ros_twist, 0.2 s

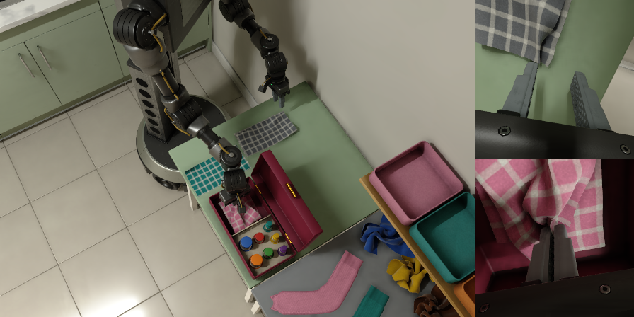R 494 -406 35, 5 -3 -100, -53 -85 0, 2. L 458 67 62, 26 -16 -95, -81 49 -31, 36. Base. Camera 714 -936 1753, -16 37 -91, 89 46 3

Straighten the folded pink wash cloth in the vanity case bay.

right_twist: {linear: {x: 0.005, y: 0.005, z: -0.002}, angular: {x: 0.00, y: 0.00, z: 0.00}}
right_gripper: {position: 0.000}
left_twist: {linear: {x: 0.000, y: 0.000, z: 0.000}, angular: {x: 0.00, y: 0.00, z: 0.00}}
left_gripper: {position: 0.036}
cmd_vel: {linear: {x: 0.000, y: 0.000}, angular: {z: 0.00}}
